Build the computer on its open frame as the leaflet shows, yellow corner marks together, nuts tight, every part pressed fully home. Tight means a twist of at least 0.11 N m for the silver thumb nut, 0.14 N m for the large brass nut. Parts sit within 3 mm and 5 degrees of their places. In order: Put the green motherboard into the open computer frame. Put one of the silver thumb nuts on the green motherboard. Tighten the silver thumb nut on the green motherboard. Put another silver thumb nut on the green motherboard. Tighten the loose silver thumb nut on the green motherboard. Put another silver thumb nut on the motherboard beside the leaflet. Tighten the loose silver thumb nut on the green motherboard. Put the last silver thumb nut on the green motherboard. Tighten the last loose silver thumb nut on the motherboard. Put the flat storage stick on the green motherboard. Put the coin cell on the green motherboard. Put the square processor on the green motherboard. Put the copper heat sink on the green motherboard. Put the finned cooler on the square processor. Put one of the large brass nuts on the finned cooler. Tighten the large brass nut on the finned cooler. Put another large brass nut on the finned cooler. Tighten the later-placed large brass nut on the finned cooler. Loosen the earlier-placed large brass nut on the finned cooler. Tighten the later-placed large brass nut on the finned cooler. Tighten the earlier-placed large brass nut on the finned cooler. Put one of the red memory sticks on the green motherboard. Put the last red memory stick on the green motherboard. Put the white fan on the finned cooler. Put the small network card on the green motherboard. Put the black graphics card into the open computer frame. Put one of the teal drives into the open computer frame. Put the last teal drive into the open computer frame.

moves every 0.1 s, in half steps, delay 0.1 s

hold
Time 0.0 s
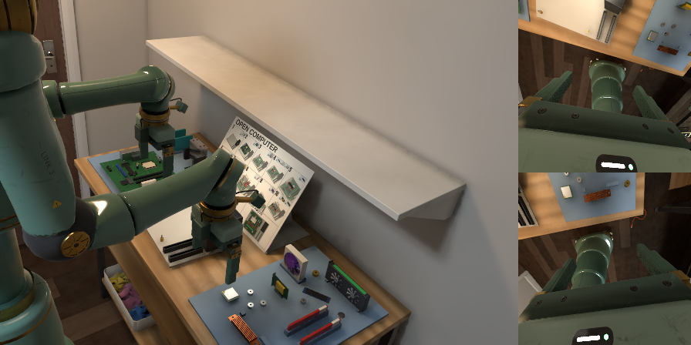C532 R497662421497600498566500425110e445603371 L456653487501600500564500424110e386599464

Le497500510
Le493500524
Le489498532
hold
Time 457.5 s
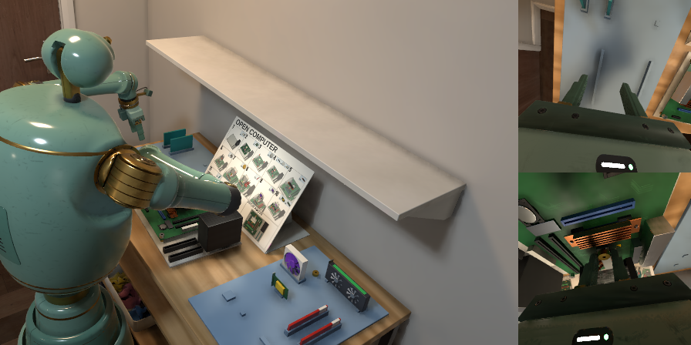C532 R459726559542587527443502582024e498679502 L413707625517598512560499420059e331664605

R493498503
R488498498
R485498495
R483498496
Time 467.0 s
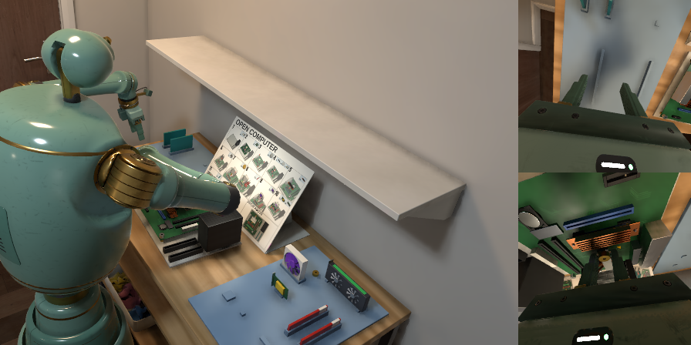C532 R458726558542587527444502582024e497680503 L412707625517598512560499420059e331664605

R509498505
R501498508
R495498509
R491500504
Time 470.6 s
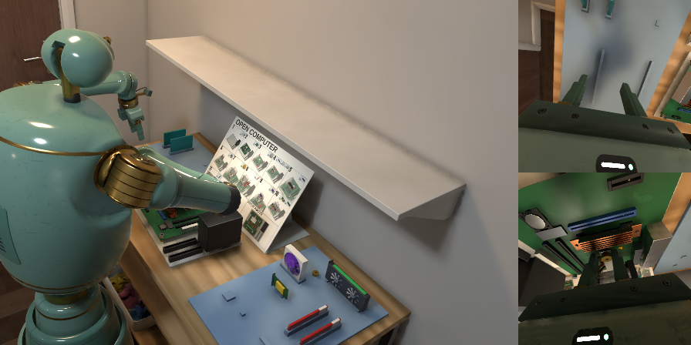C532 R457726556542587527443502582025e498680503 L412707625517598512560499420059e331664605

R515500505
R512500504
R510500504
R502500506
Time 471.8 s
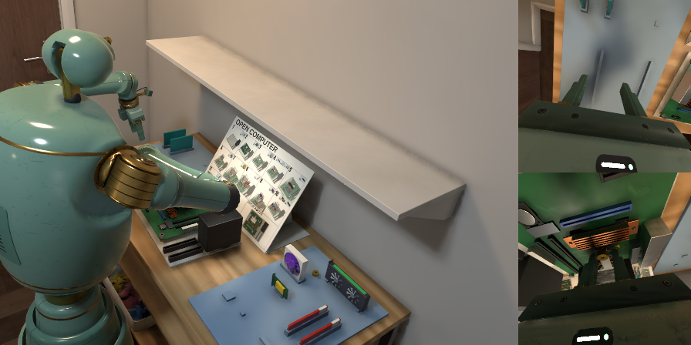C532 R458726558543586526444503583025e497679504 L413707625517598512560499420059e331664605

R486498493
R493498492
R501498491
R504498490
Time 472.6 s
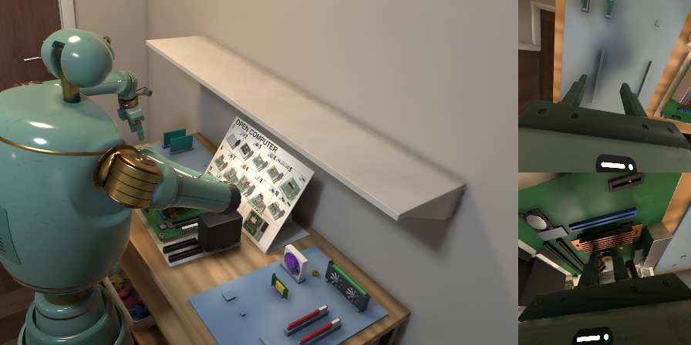C532 R457726556542587527443501582025e498679503 L412707625517598512560499420059e331664605

R517502506
R515502505
R512500504
R507500506
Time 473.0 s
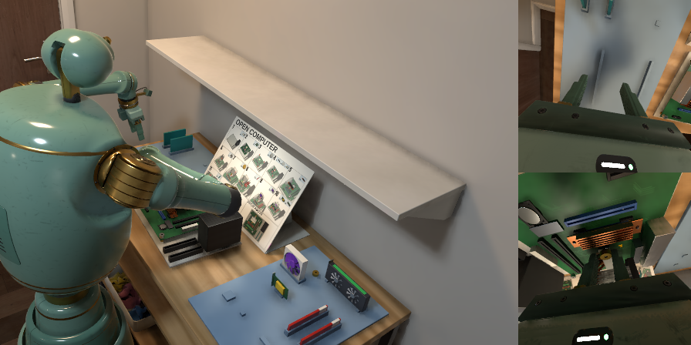C532 R459726557541587527443501582025e498680502 L412707625517598512560499420059e331664605

R501500508
R495500509
R492498507
R493498503
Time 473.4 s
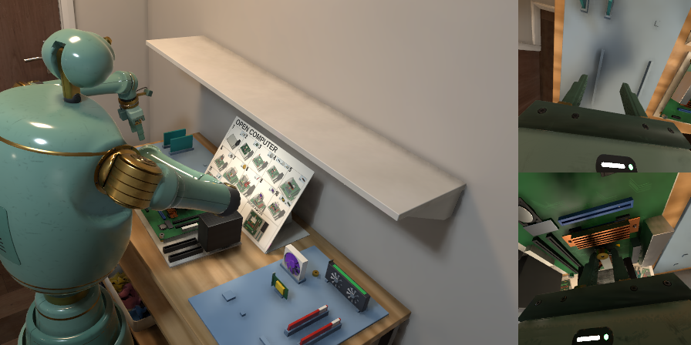C532 R459726559542587527444502583025e497680503 L413707625517598512560499420059e331664605

R488498498
R486498497
R485498495
R485498495
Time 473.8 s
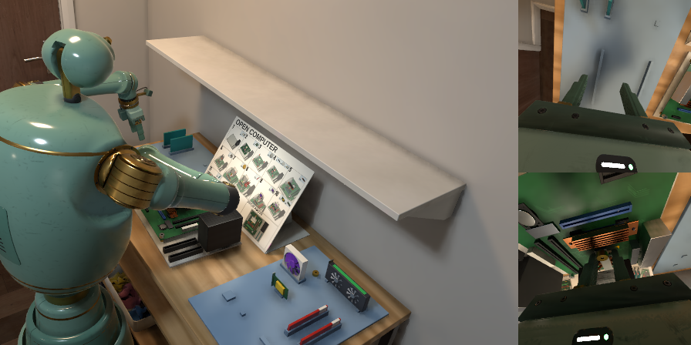C532 R458726558543586527444502583025e496680504 L413707625517598512560499420059e331664605

R488498496
R493498494
R498498490
R502498488
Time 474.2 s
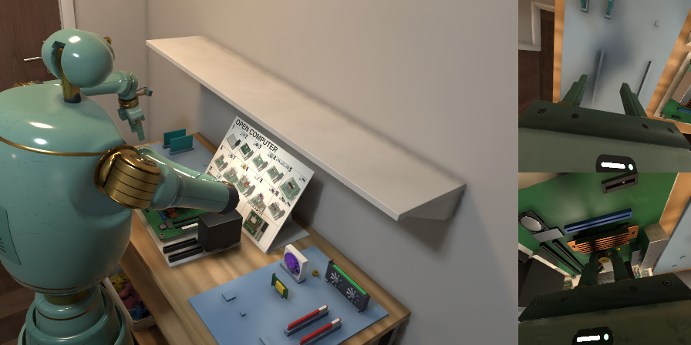C532 R456726557542586527444502583024e496680504 L412707625517598512560499420059e331664605

R506498489
R507500495
R509500501
R514500503
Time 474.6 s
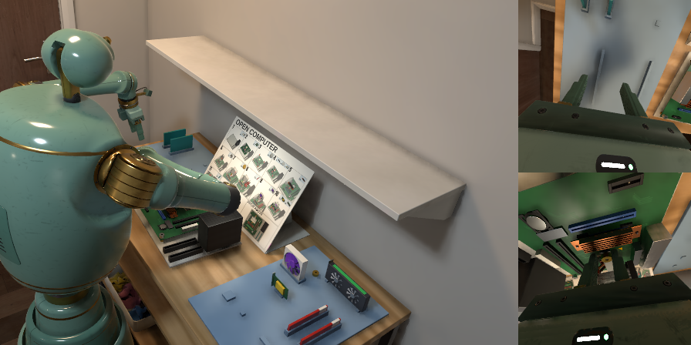C532 R457726556542587527443502582025e497680503 L412707625517598512560499420059e331664605

R517500504
R513500501
hold
hold
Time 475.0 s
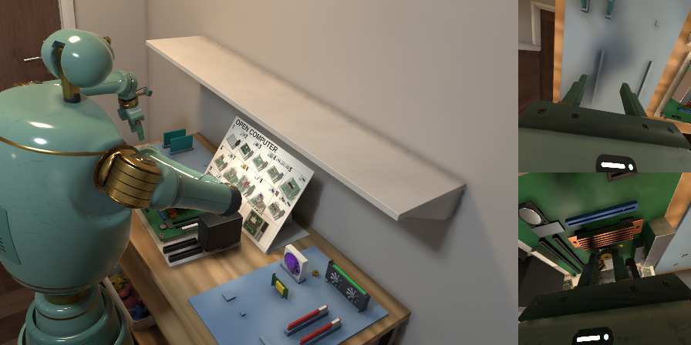C532 R459726557542587527443501582025e498680502 L412707625517598512560499420059e331664605

R506500500
R508500503
R505500507
R501502508
R496500510
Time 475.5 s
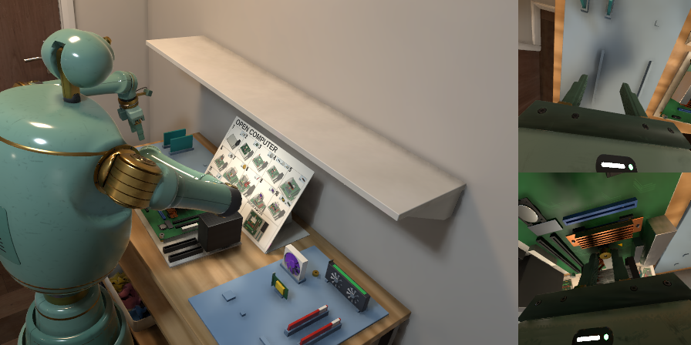C532 R459726558542587527443502582024e498680502 L412707625517598512560499420059e331664605

R493500509
R493500503
R490498497
R485498495
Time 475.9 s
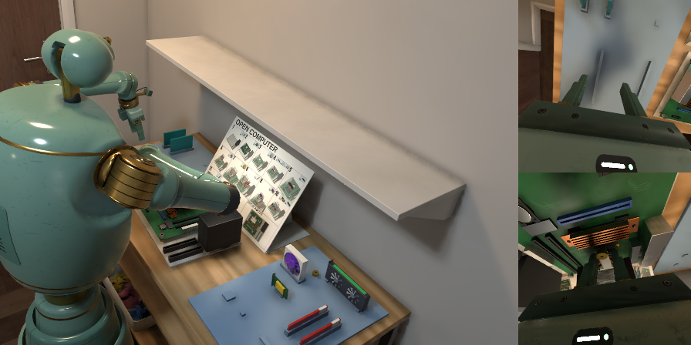C532 R459727559543586527444502583025e497680503 L413707624517598512560500420059e331664605

R483498494
R484498493
R487498494
R494498491
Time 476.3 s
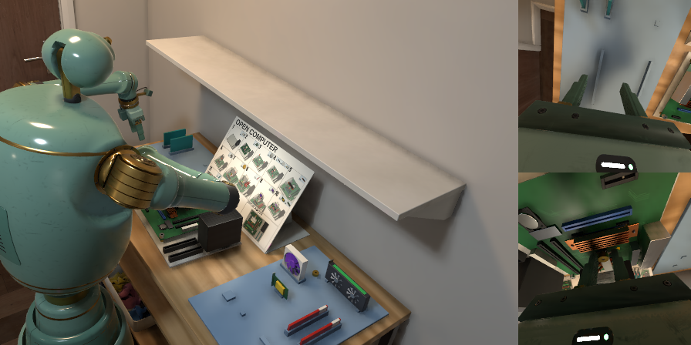C532 R457727558543586527444502583025e496679504 L413707625517598512560499420059e331664605

R500498489
R504498490
R505500491
R507500497
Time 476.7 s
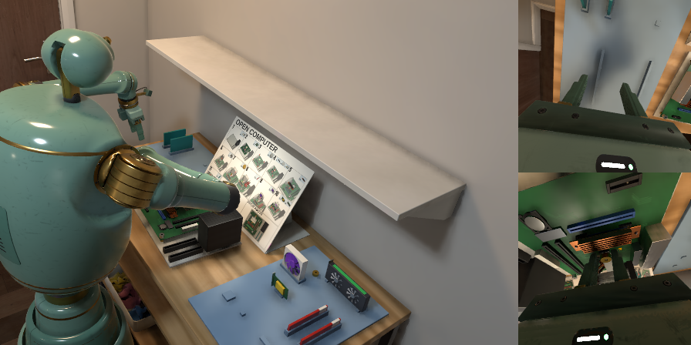C532 R457726556542587527443502582024e497679503 L412707625517598512560499420059e331664605

R511500500e503506490
R514500503
R514500503
R514500503
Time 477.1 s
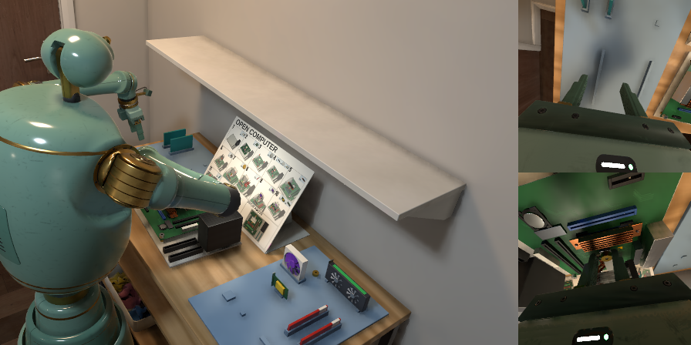C532 R458726557542587527443501582025e498680502 L412707625517598512560499420059e331664605

R512500504
R507500506
R499500509
R496500510
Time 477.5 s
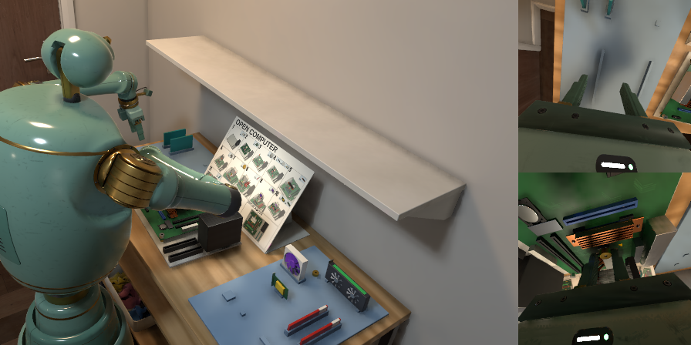C532 R459726558542587527443502582024e498680502 L412707625517598512560499420059e331664605

R494498507
R492498501
R490498497
R488498496
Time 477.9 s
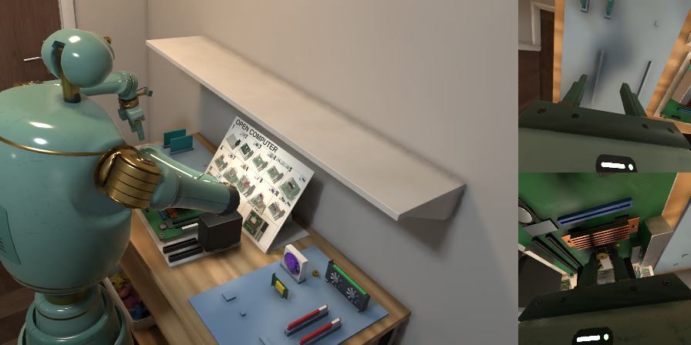C532 R459726559542587527444502583025e497680503 L413707625517598512560499420059e331664605

R485498495
R484498493
R486496493
R493498492
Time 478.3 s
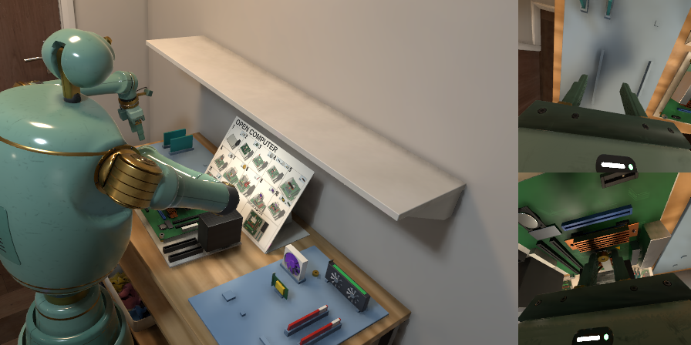C532 R457727558543586527444502583025e496680504 L413707625517598512560500420059e331664605

R501498491
R504498490
R507500491
R507500495
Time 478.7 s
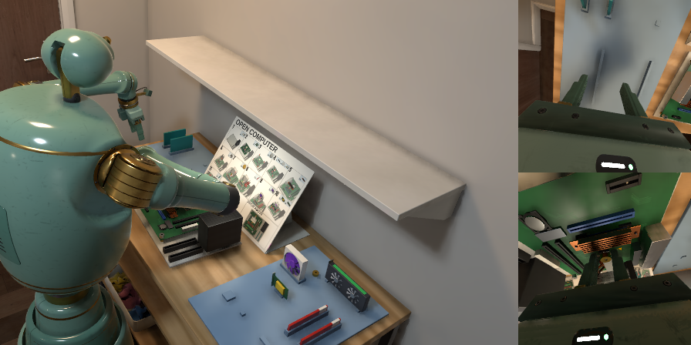C532 R457726556542587527443502582024e497680503 L412707625517598512560499420059e331664605

R510502498
R513500501
R516500502
R514500503
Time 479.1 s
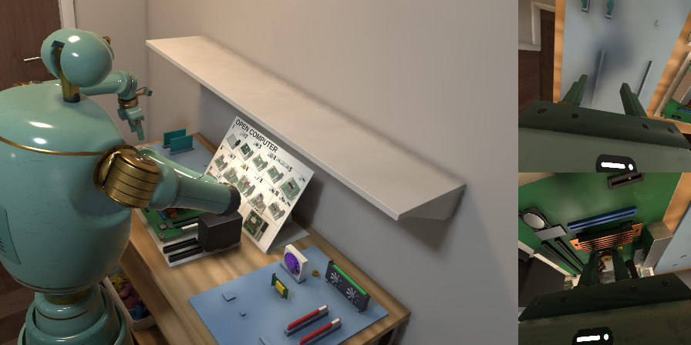C532 R458726556542587528443501582025e498680502 L412707625517598512560499420059e331664605

R512500504
R507500506
R501502508
R497500508
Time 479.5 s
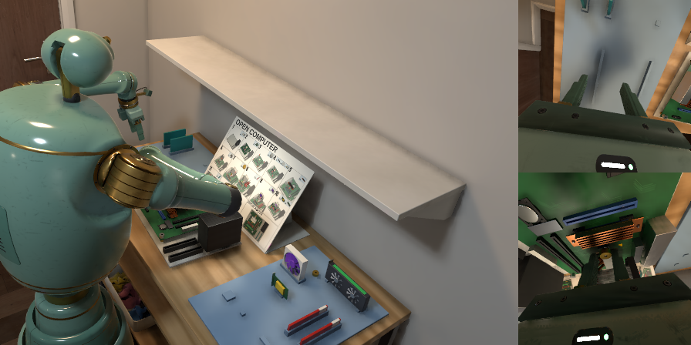C532 R459726558542587527443502582024e498680502 L412707625517598512560499420059e331664605

R492498507
R493498503
R493498499
R488498496
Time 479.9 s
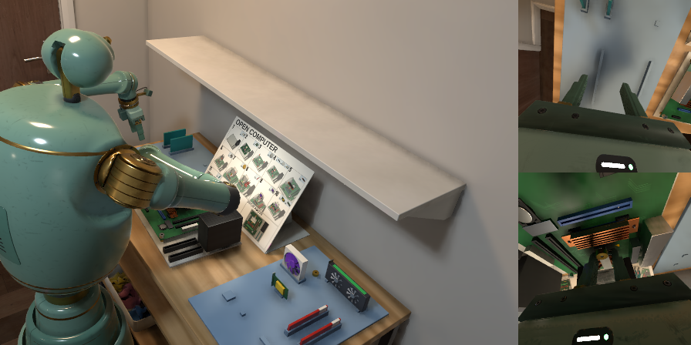C532 R459726559543586527444502583025e497680503 L413707625517598512560499420059e331664605

R484498493
R484498493
R487498494
R493498492
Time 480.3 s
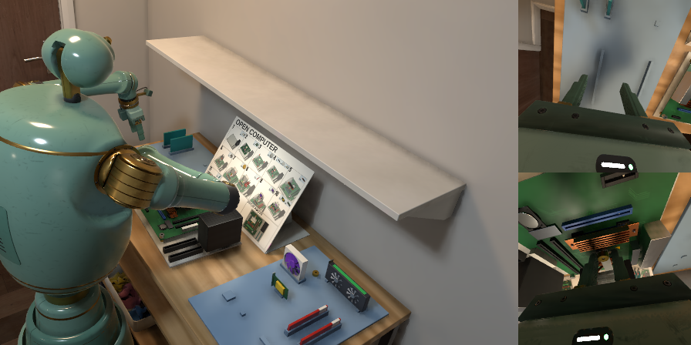C532 R457726558543586527444502583025e496679504 L413707625517598512560499420059e331664605

R498498490
R504500490
R507500491
R507500497e505506491
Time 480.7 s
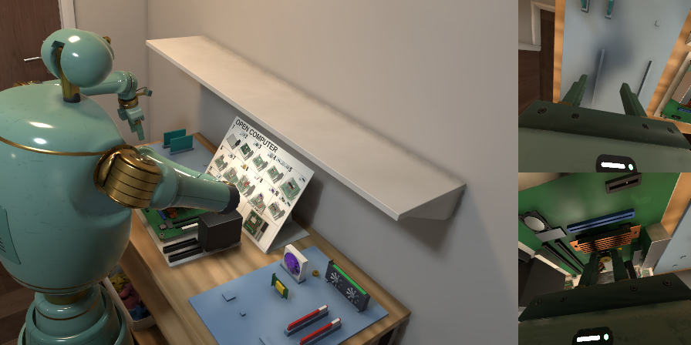C532 R457726556542586527443502582024e497679503 L412707625517598512560499420059e331664605

R509500501
R512500502
R514498503
R512500504
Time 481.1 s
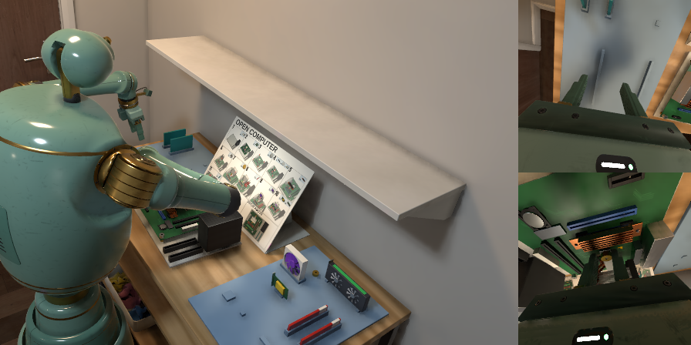C532 R458726557542587527443501582025e498680502 L412707625517598512560499420059e331664605

R510500504
R505500507
R501500508
R496500510
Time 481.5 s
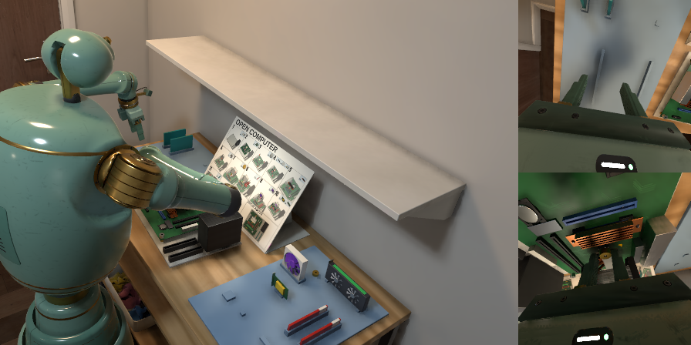C532 R459726558542587527443502582024e498680502 L412707625517598512560499420059e331664605

R493498509
R493498503
R489498500
R485498495
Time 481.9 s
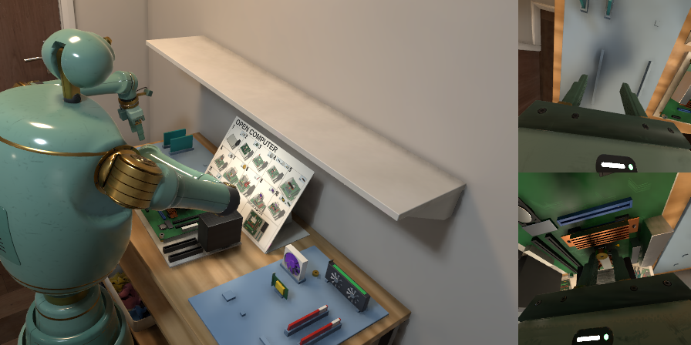C532 R459726559543587527444502583025e497680503 L413707625517598512560500420059e331664605

R484498493
R487496494
R489496494
R493498492
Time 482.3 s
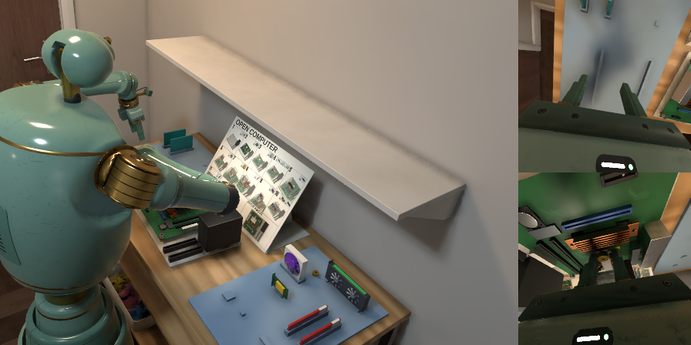C532 R457726558543586527444502583025e496680504 L413707625517598512560499420059e331664605

R498500490
R504500490
R507500491
R507500495
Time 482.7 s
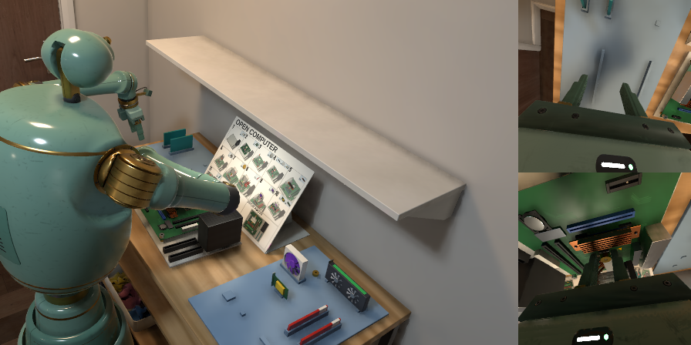C532 R457726556542587527443502582024e497680503 L412707625517598512560499420059e331664605

R510498498
R513500501
R514500503
R511500500
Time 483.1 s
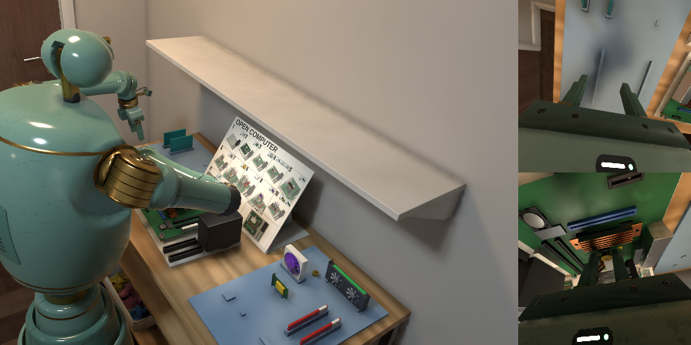C532 R458726557542587528443501582025e498680502 L412707625517598512560499420059e331664605

hold
hold
R507500501
R510500504
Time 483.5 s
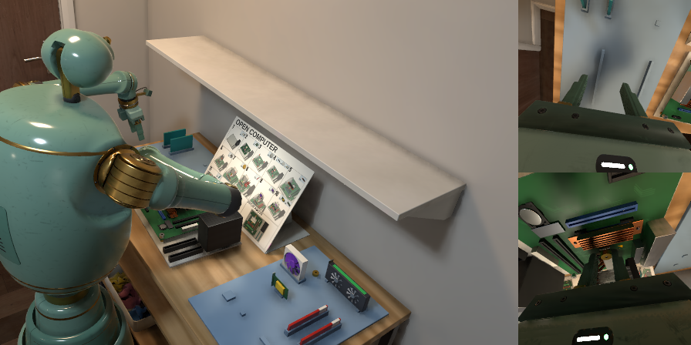C532 R458726557542587527443501582025e498680502 L412707625517598512560499420059e331664605

R507500506
R500500506
R494500502
R490500497
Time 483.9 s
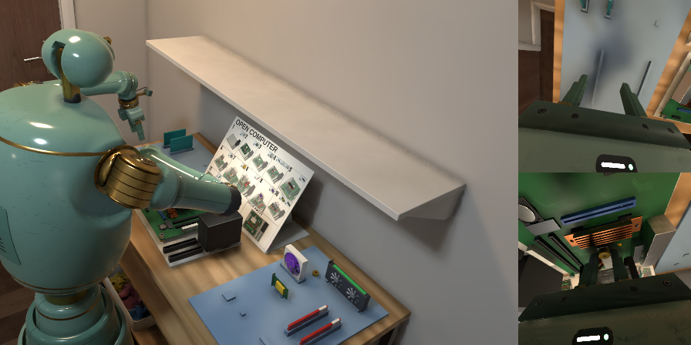C532 R459726558542587527443502582024e498680502 L413707625517598512560499420059e331664605

R491500495
R491498495e496506500
hold
hold
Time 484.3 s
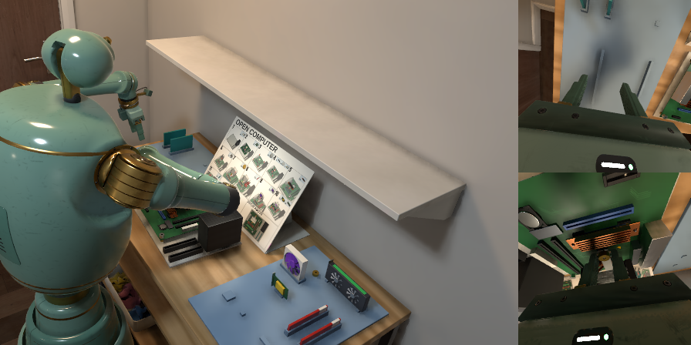C532 R457726557542587527443502582024e497680503 L413707625517598512560499420059e331664605

hold
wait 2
R504500500
R508498503
R510498504
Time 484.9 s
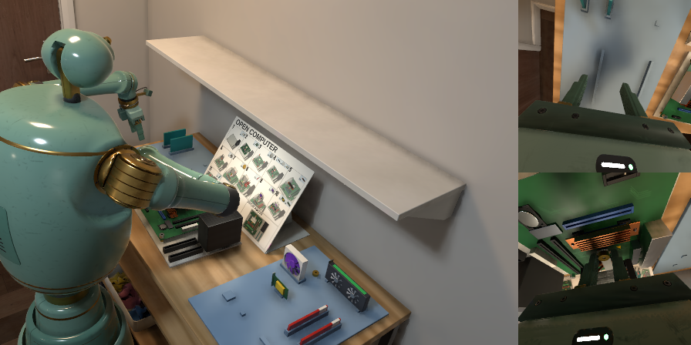C532 R458726558542587527443502582024e497680503 L412707625517598512560499420059e331664605

R509500505
R502500506
R494500507
R491498504
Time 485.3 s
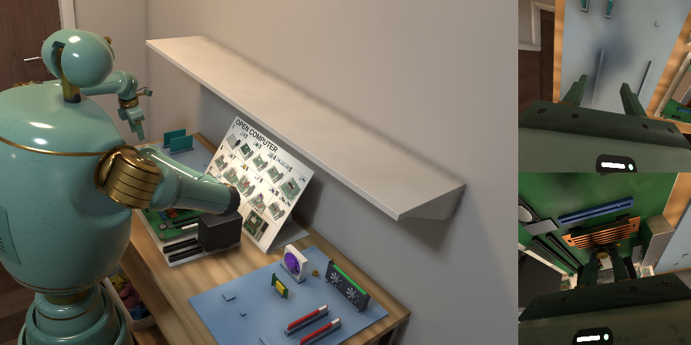C532 R459726559542587527443502582025e497680502 L412707625517598512560499420059e331664605

R489500500
R484500498
R483500494
R483498494
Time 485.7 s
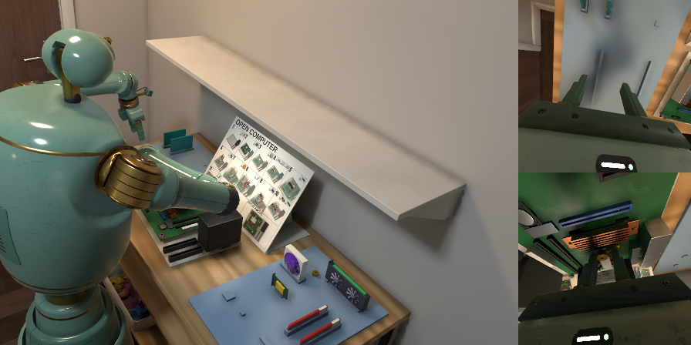C532 R458727559543586527444503583026e496680503 L413707625517598512560500420059e331664605

R487498494
R493498494
R498498490
R502498488
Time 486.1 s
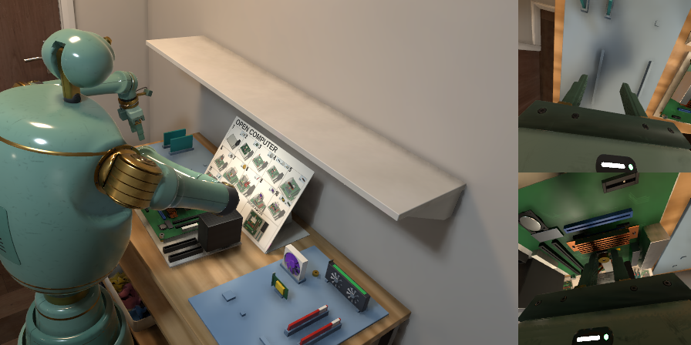C532 R456727557542586527444502583024e496680504 L412707625517598512560499420059e331664605

R505500491
R507500497
R511500500
R514500503
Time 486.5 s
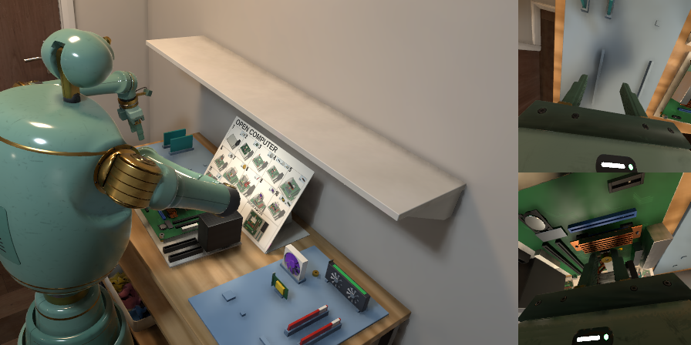C532 R457727556542587527443502582025e497680502 L412707625517598512560499420059e331664605

R514500503
R514500503
R510498504
R504498505
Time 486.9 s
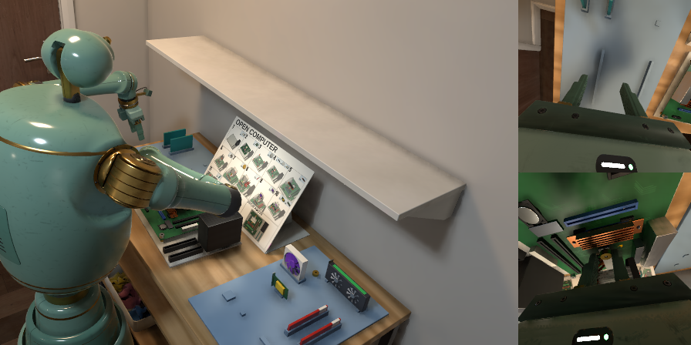C532 R459727557542587527443501582025e498680501 L412707625517598512560499420059e331664605

R499500509
R493500509
R492498507
R492498501
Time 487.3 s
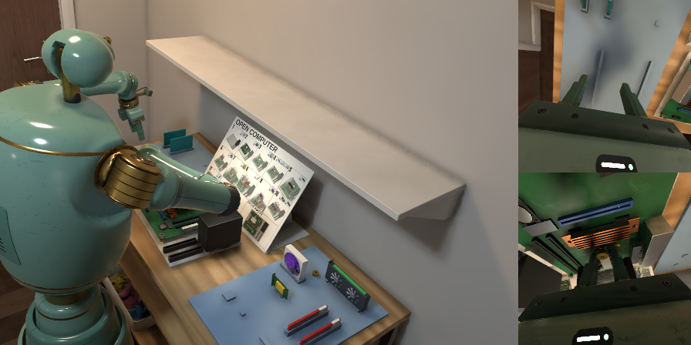C532 R459727559542587527444502582025e497680503 L413707625517598512560499420059e331664605

R490498497
R488498496
R487498494
R486498493
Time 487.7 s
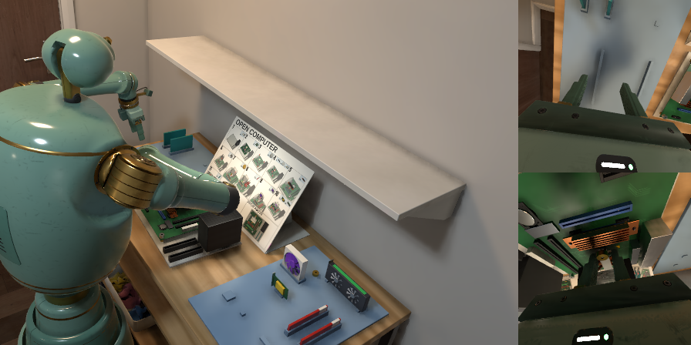C532 R458727558543586527444502583025e496680503 L413707625517598512560499420059e331664605

R489498494
R493498492
R500498489
R504498488
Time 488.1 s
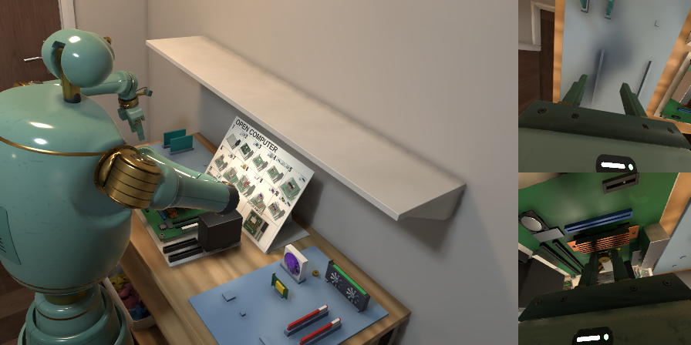C532 R456726557542587527443502582024e496680504 L412707625517598512560499420059e331664605

R505500491
R507500497
R511502500
R513500501
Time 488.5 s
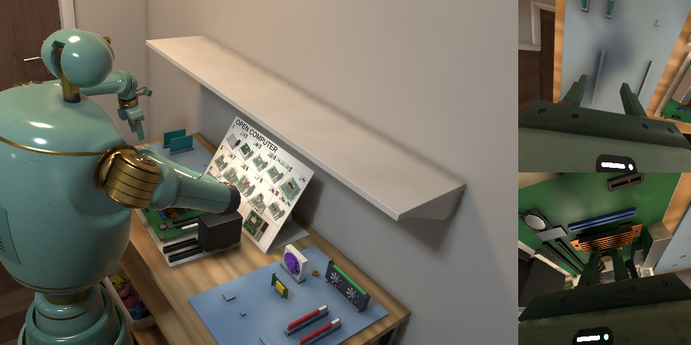C532 R457726556542587528443501582025e497680503 L412707625517598512560499420059e331664605

R516500502
R514500503
R510500503e500506496
R504500505
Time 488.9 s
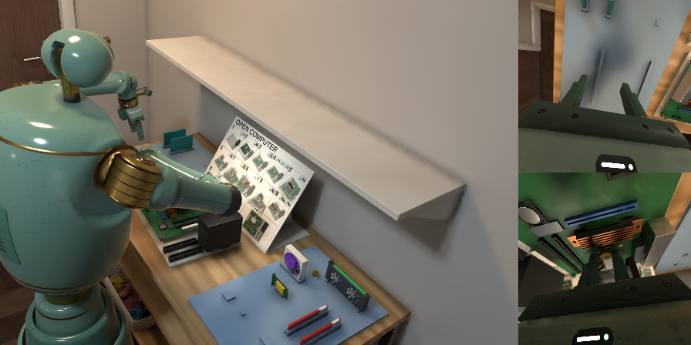C532 R459726557542587527443501582025e498680502 L412707625517598512560499420059e331664605

R501500508
R497500510
R495498509
R493498503
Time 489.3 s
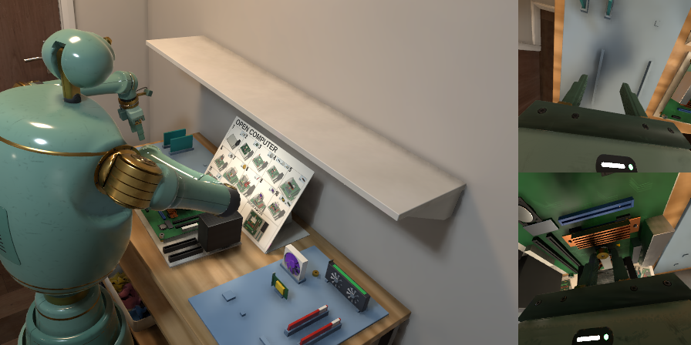C532 R459726559542587527443502582024e497680502 L413707625517598512560499420059e331664605

R490498497
R487498494
R485498495
R485498495
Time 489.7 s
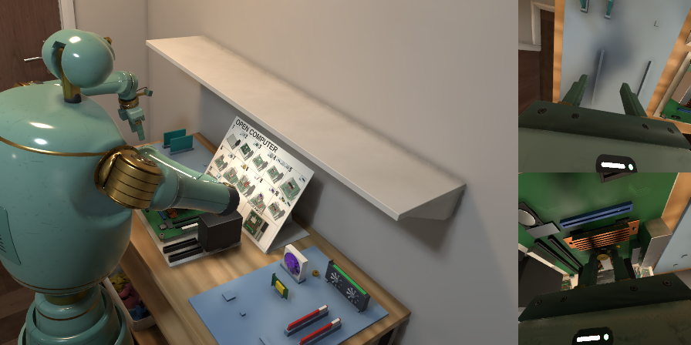C532 R458726558543586527444502583025e496680503 L413707625517598512560499420059e331664605

R489498494
R495498493
R503500490
R506500489
